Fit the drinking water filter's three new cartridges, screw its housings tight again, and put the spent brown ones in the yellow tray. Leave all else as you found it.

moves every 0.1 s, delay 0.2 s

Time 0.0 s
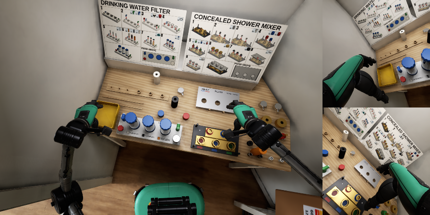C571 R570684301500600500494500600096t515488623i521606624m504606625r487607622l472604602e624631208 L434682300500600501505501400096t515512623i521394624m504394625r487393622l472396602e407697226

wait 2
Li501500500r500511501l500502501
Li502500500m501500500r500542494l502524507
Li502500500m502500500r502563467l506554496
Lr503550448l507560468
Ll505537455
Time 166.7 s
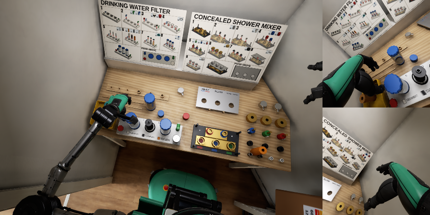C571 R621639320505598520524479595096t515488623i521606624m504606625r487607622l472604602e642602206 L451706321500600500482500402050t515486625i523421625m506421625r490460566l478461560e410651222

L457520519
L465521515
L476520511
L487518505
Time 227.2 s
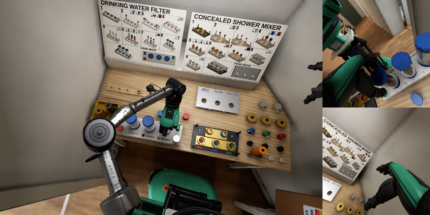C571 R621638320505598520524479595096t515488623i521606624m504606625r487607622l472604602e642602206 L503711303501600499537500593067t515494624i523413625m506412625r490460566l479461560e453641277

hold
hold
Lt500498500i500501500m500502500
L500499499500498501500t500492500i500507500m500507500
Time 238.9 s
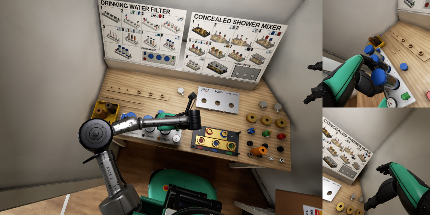C571 R621638320505598520524479595096t515488623i521606624m504606625r487607622l472604602e642602206 L502708303499600500598501478048t514485624i524423625m506422625r490457556l478458551e450637275

L501471500500511500500e495475492
L502466499500513500500e494478491
L501462498500513500500e492476488
L500462499500514500500t504459487i498519496e492475486
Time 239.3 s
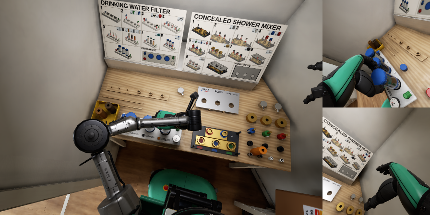C571 R621638320505598520524479595096t515488623i521606624m504606625r487607622l472604602e642602206 L503699303500600501594500466048t515485624i524423625m506422625r490457556l478458551e448629272

L500461500500514500500e490480486
L500460502500515500500e490487487
L497460506500517501500e486491486
L493461512500519501500e482495484
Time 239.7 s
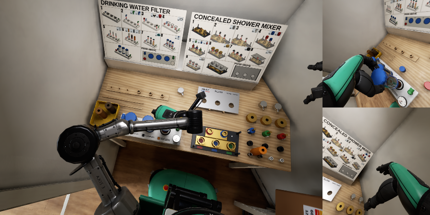C571 R621638320505598520524479595096t515488623i521606624m504606625r487607622l472604602e642602206 L503682303500600501585500448048t515485624i524423625m506422625r490457556l478458551e444620266

L487473522500520500500e479502484
L482489531500520500500
L478506538500517500500
L477519542500513500500t504460488
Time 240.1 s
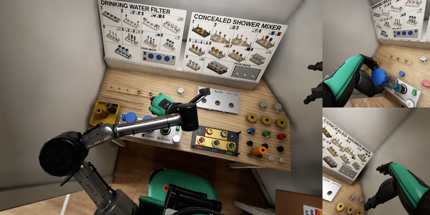C571 R621638320505598520524479595096t515488623i521606624m504606625r487607622l472604602e642602206 L498669312500600500564501423048t515485624i524423625m506422625r490457556l478458551e435621260

L478529541500511500500
L480536537501509499500
L482542532501508499500
L484546526501506500500
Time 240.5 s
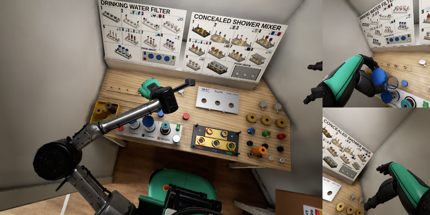C571 R621638320505598520524479595096t515488623i521606624m504606625r487607622l472604602e642602206 L489678327500600499551500414048t515485624i524423625m506422625r490457556l478458551e430629259

L488549520501505500500
L492551516501504500500e502514506
L495549510e504512507
L498545505e505509507
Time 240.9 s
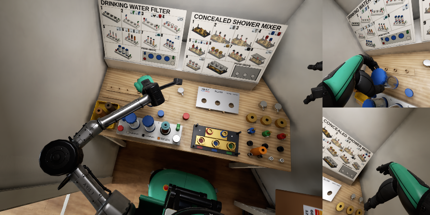C571 R621638320505598520524479595096t515488623i521606624m504606625r487607622l472604602e642602206 L483700339500600500542500409048t515485624i524423625m506422625r490457556l478458551e430635261

L500537501500500499500e504512507
L501529499e502515503
L500521499
L499514499
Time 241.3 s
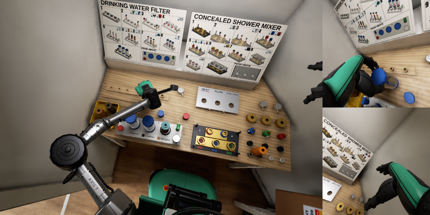C571 R621639320505598520524479595096t515488623i521606624m504606625r487607622l472604602e642602206 L482716340500600500542500409048t515485624i524423625m506422625r490457556l478458551e432641263

L500507499501500500500
hold
hold
hold
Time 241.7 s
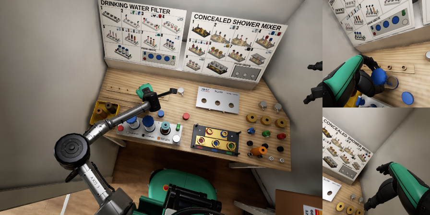C571 R621638320505598520524479595096t515488623i521606624m504606625r487607622l472604602e642602206 L482720340500600500542500409048t515485624i524423625m506422625r490457556l478458551e432642264

Lt503466491i498516497m500516496
Lt501485498i499507499m500507499
Lt500501500i500499500m500499500
Lt500501500i500499500
Lt500501500i500498500m500498500
Lt500501500i500498500m500498500
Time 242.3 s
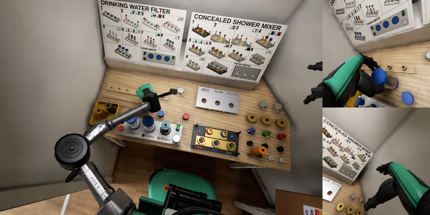C571 R621638320505598520524479595096t515488623i521606624m504606625r487607622l472604602e642602206 L482720340500600501542500409051t515487625i524422625m506421625r490457556l478458551e432642264

Lt500504500i500496500m500496500
Lt500508499i500491500m500491500r500501502l500500503
Lt500505500i500494500m500493500r500502506l501502505
Lt500502500i500498500m500498500r500502504l501503505
L500499500t500499500r500503504l501502504
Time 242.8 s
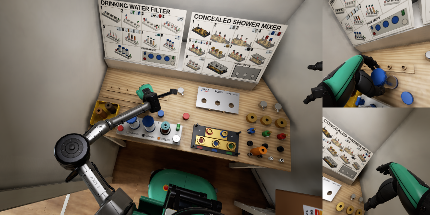C571 R621638320505598520524479595096t515488623i521606624m504606625r487607622l472604602e642602206 L482720340500600500542500409064t515493624i524414625m506414625r490458557l478458553e432642264

L500491500r500502503l500500503
L500480499r500501503l500500502
L503473494500503500500l500500502
L507472486500506500500r500500502
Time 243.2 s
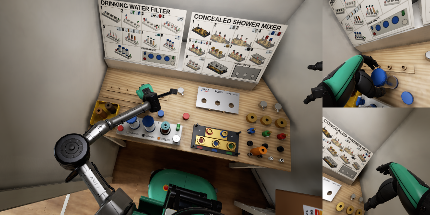C571 R621638320505598520524479595096t515488623i521606624m504606625r487607622l472604602e642602206 L482716340500600501542500409064t515493624i524414625m506413625r490461563l479460558e431641263

L514479473500512500500
L520488460500519500500r500499501
L524496453499522500500r500499501e483503479
L525500452499523500500e487503482
